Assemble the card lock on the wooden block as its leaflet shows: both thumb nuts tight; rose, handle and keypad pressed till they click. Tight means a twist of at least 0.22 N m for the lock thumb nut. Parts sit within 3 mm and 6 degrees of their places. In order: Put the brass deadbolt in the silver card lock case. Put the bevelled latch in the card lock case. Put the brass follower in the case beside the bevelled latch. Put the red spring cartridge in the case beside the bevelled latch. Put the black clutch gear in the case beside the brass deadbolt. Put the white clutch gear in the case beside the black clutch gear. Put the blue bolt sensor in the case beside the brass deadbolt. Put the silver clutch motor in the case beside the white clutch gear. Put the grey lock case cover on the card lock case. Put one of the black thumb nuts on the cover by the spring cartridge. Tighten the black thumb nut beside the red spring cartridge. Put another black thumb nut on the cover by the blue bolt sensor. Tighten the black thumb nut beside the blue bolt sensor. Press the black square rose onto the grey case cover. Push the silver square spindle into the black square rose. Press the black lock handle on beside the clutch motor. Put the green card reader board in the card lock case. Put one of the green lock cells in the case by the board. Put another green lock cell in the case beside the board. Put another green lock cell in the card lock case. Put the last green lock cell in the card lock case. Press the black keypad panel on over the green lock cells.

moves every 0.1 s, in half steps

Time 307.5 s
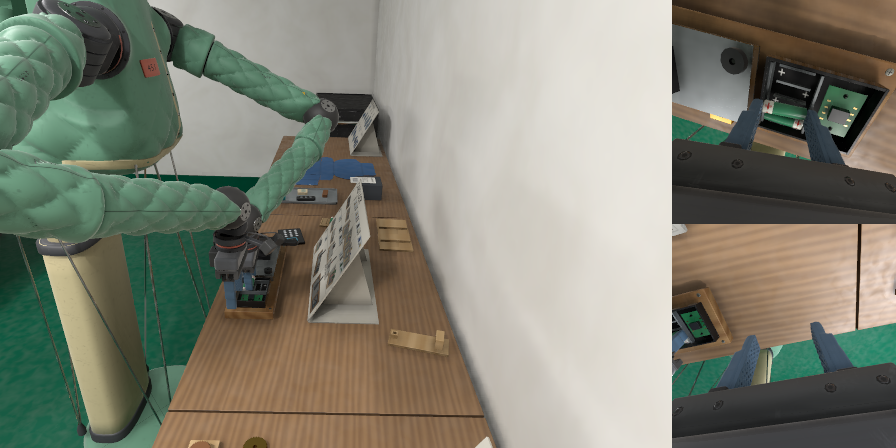C525 R449641457500600500500500400060e396534356 L446671521499598520500520402049e489571619

hold
hold
L498498498
hold
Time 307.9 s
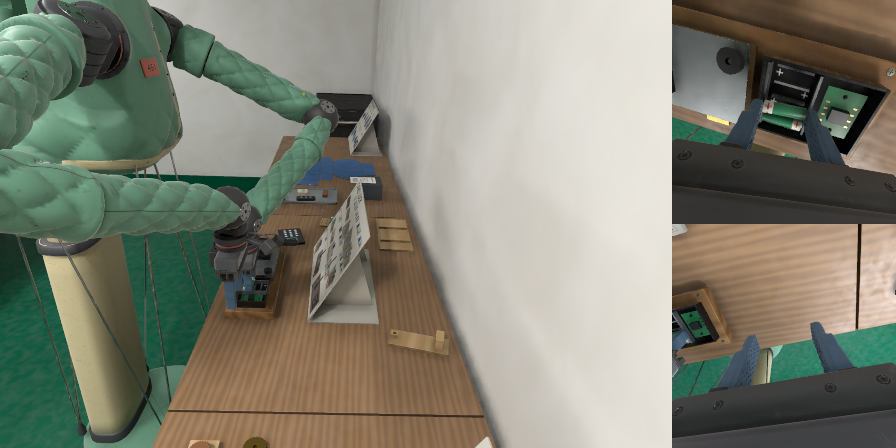C525 R449641457500600500500500400060e396534356 L446672520500598520500520402049e489572618

L498498500496500499500
L498500500490500498500
L500500502488500500500
L498500502488500500500
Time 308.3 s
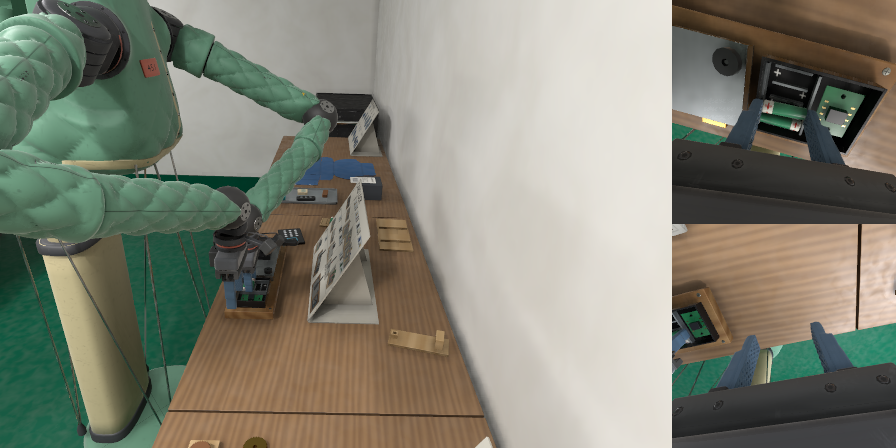C525 R449641457500600500500500400060e396534356 L446672520500599514500514401049e489572621

L498498502
L498498502
hold
hold
